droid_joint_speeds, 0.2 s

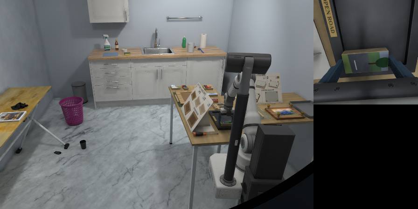R joints -2 36 103 0 41 -5, 598 14 849, 0 0 -100, 12 -99 0, 98. Torso joints 455. Base. Camera -1052 489 1802, 90 5 -44, 5 -100 0

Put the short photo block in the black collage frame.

[0.00, 0.04, 0.01, 0.00, -0.05, 0.00, 0.19, 0.000, 0.000, 0.000, 0.00]
